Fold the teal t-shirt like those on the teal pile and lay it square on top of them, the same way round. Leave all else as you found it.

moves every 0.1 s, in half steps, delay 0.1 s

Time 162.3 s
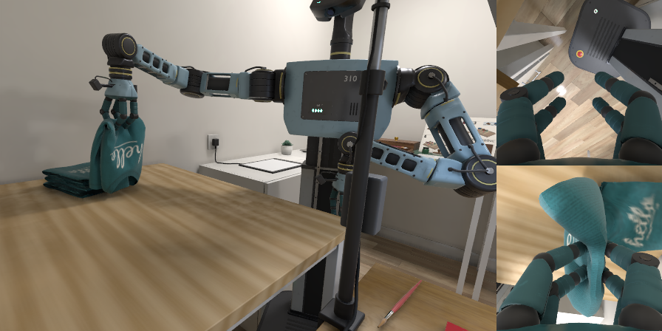C512 R407516451495600502409495542001t517506627i519524630m481525631r481508625e449479513 L573576441500600500498500600035t519526631i519474631m481475631r481525631e643536413

R470502517
R471502516503502506500
R473502515
R473502515503500506500t502519486r500525478
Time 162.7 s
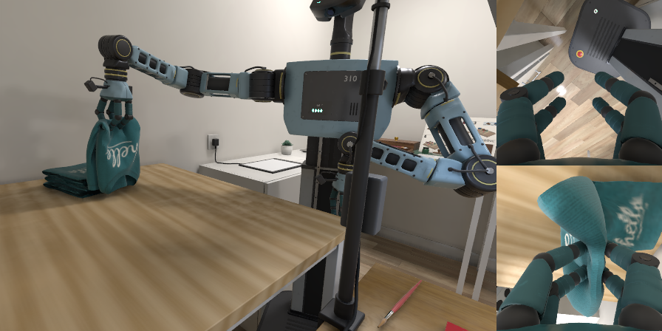C512 R401517454493600504410492542001t517506627i519524630m481525631r481508625e449479513 L573576441500600500498500600035t519526631i519474631m481475631r481525631e643536413

R473504515
R473504515501500504500
R475506515503500506500
R475506515
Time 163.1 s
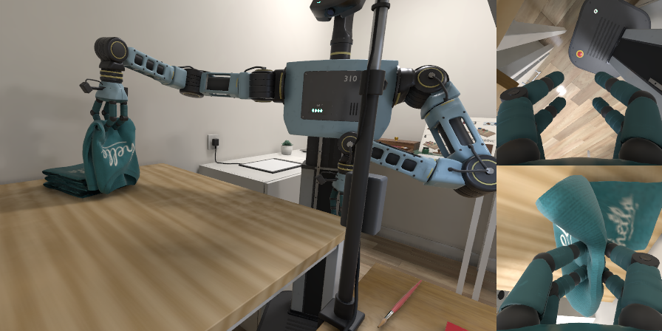C512 R396518456491599505410490542001t517506627i519524630m481525631r481508625e448479512 L573576441500600500498500600035t519526631i519474631m481475631r481525631e643536413

R475506515503500506500
R474506513
R474508513501502507500
R475508515
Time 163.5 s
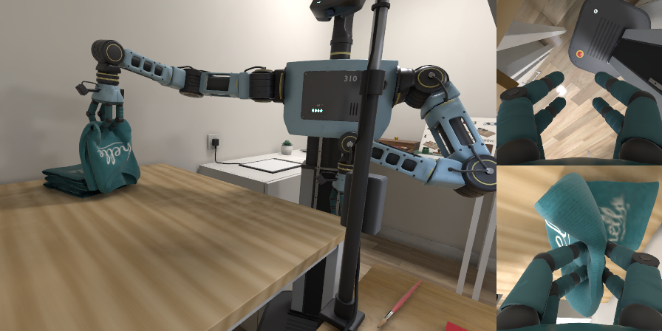C512 R392519458489599506410488541001t517506627i519524630m481525631r481508625e448479512 L573576441500600500498500600035t519526631i519474631m481475631r481525631e643536413

R475510515
R475510515501500504500
R474510516503500506500
R473512515
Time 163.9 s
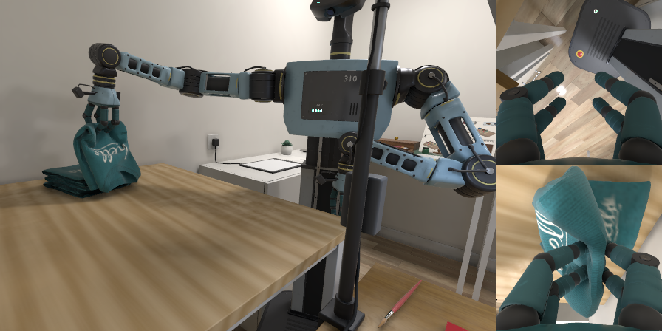C512 R388521460486599506410485541001t517506627i519524630m481525631r481508625e448479511 L573576441500600500498500600035t519526631i519474631m481475631r481525631e643536413

R473514515503500506500
R473516515503500506500
R475518515
R475520515503500506500
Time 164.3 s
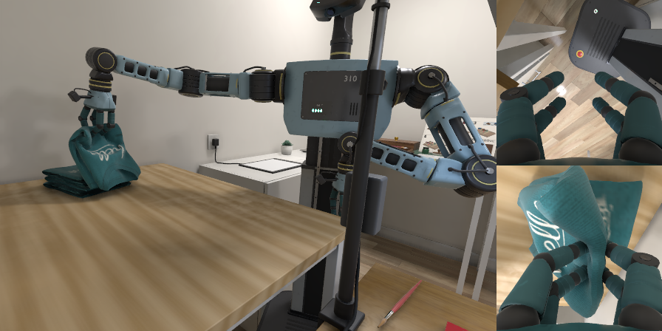C512 R383524463484598508411482541001t517507627i519524630m481525631r481508625e447479510 L573576441500600500498500600035t519526631i519474631m481475631r481525631e643536413

R475520515
R473520515501502507500
R473522515
R478518512
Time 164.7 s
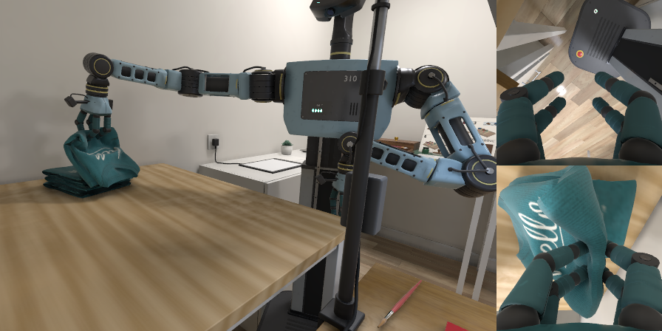C512 R379527464482598509411480541001t517507627i519524630m481525631r481508625e447479509 L573576441500600500498500600035t519526631i519474631m481475631r481525631e643536413

R487510509501500504500
hold
hold
hold
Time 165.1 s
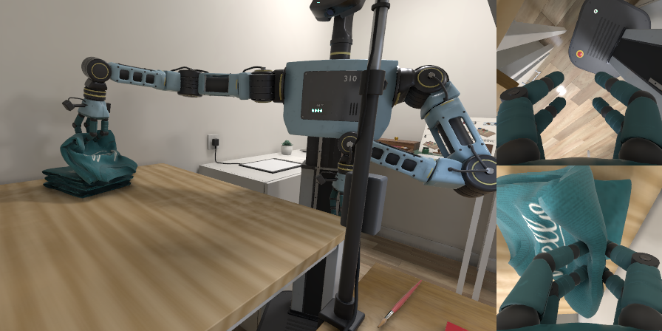C512 R376529466481598509411479541001t517507627i519524630m481525631r481508625e447479508 L573576441500600500498500600035t519526631i519474631m481475631r481525631e643536413

R503498500
hold
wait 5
R494506505
R486512508500500503500
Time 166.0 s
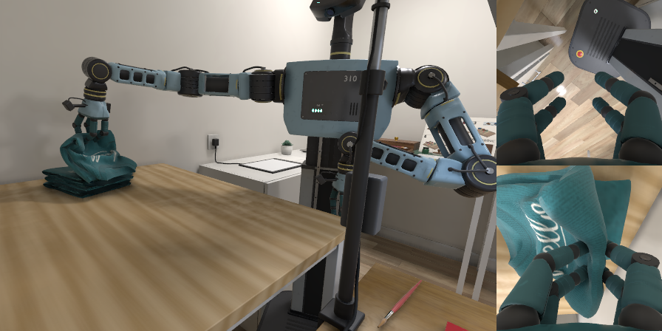C512 R376529466480598509411478541001t517507627i519524630m481525631r481508625e447479508 L573576441500600500498500600035t519526631i519474631m481475631r481525631e643536413

R480520511
R476522512501500504500
R477524513
R477524513
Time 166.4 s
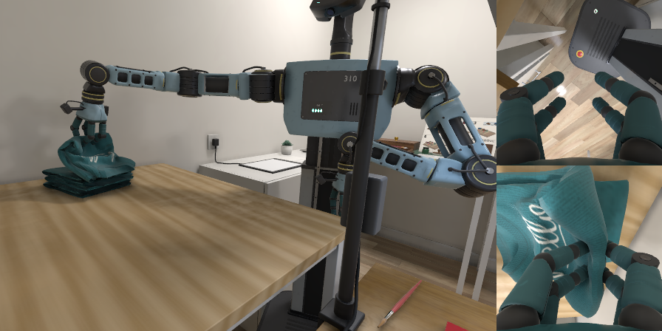C512 R373533467479597509411477541001t517507627i519524630m481525631r481508625e446480506 L573576441500600500498500600035t519526631i519474631m481475631r481525631e643536413

R476522512501500504500
R476522512
R477522513501500504500
R478524512
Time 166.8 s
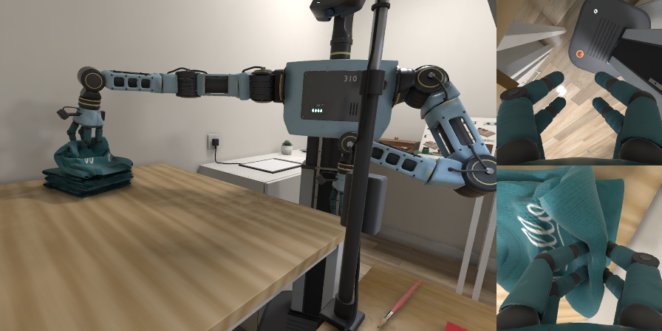C512 R368537469478597510412476540001t517507627i519524630m481525631r481508625e445481504 L573576441500600500498500600035t519526631i519474631m481475631r481525631e643536413

R480522511501500504500
R481520509
R486518508
R487518507
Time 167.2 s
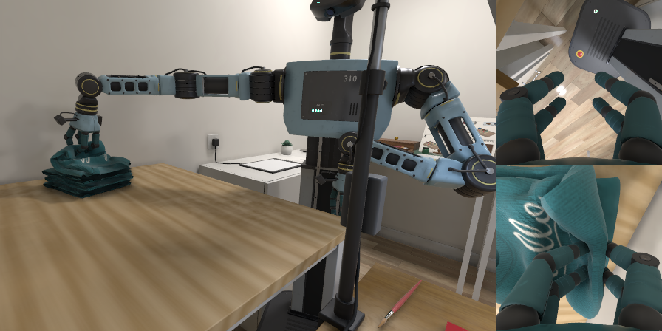C512 R365540470477597510412475540001t517507627i519524630m481525631r481508625e445481501 L573576441500600500498500600035t519526631i519474631m481475631r481525631e643536413

R488518508
R488516505501500504500
R490516507
R490514507
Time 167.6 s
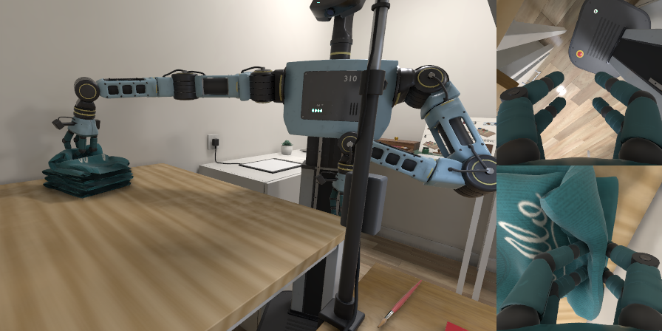C512 R363543471477597510412474540001t517507627i519524630m481525631r481508625e444482499 L573576441500600500498500600035t519526631i519474631m481475631r481525631e643536413

R491514505
R493512504
hold
hold
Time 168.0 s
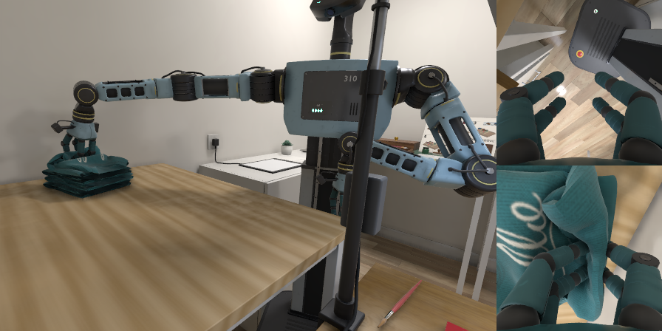C512 R361546472475596511412473540001t517507627i519524630m481525631r481508625e444483497 L573576441500600500498500600035t519526631i519474631m481475631r481525631e643536413

hold
hold
R501498501501500501500t502518487i500462481r500524479
R501496501501502504500t502507494i500470488m500468486r500513490
R503494500t502485502i500486497m500485496r500488503
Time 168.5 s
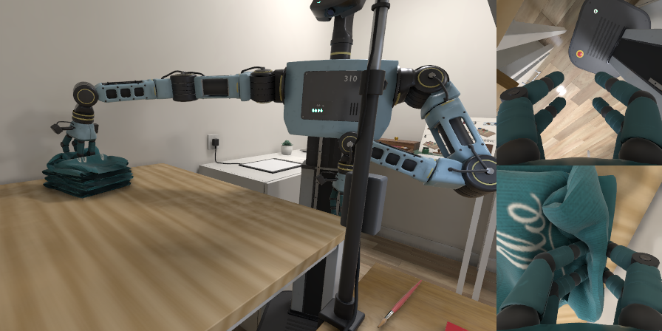C512 R361546472475596511412473540001t517507627i519525630m481525631r481508625e444484496 L573576441500600500498500600035t519526631i519474631m481475631r481525631e643536413

R503492500503502506500t502474504i500499501m500498500r500469506
R503490503t501470504i500503501m500501500r500466506
R503490500t501474502i500507502m500504501r500469504
R503492500501500504500t500480501i500505501r500476501
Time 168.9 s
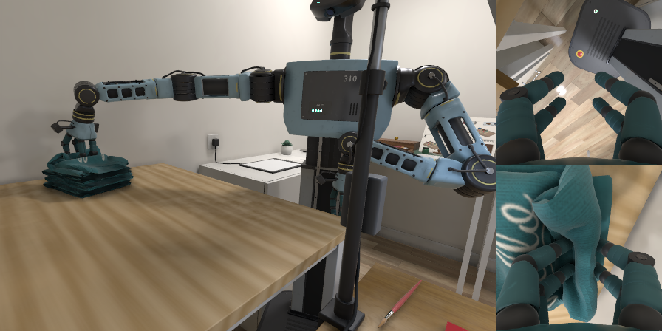C512 R360545472473595513413470540025t518482630i519523631m481523631r481483630e444483498 L573576441500600500498500600035t519526631i519474631m481475631r481525631e643536413

R504494499t500485500i500502500r500482500
R503494500501498504500t500490500r500486500
R501494501503500503500t500502500i500492498m500493498r500504500
R499494501503500503500t500516497i500479493m500479493r500523495
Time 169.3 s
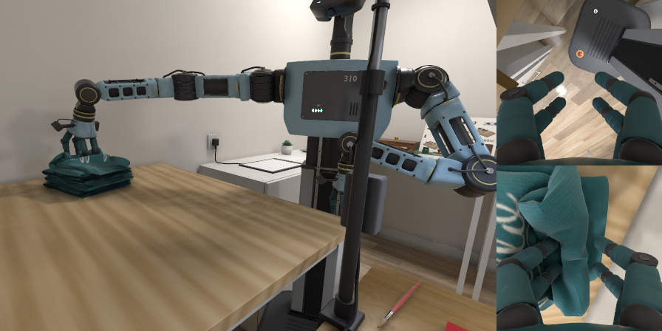C512 R360544472471595513414468540041t519468630i519525631m481525631r481468630e444483499 L573576441500600500498500600035t519526631i519474631m481475631r481525631e643536413

R497492503501500504500t500527492i500466484m500466484r500539486
R496492504501500504500t500528489i500466480m500465480r500540480
R497490506501500504500t500516495i500480491m500480490r500523490
R498490504501500504500t500508499i500492498m500489496r500513496
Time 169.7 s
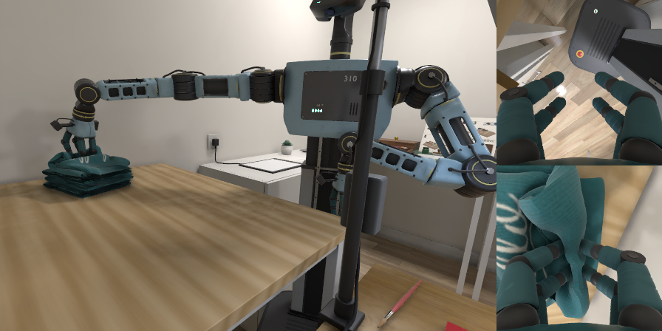C512 R359543472469594514415466539004t519485627i519505624m481508626r481489626e445483499 L573576441500600500498500600035t519526631i519474631m481475631r481525631e643536413

R498492504501500504500t500504500i500498501m500495499r500506499
R497494503501500504500t500503500i500500501m500497500r500504499
R496496504501500504500t500501501i500501502m500499501r500502501
Rt500500501i500502502m500500501r500500501
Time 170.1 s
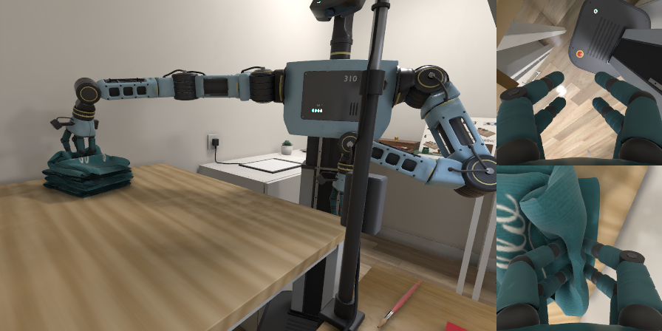C512 R359542472467593515415464539008t519484629i519508628m481510628r481488628e445482500 L573576441500600500498500600035t519526631i519474631m481475631r481525631e643536413

R497498503501500504500i500502502m500501501r500499501
Ri500502501m500501501
R500498503t500500501i500502501m500501501r500499501
Rm500501501r500499501
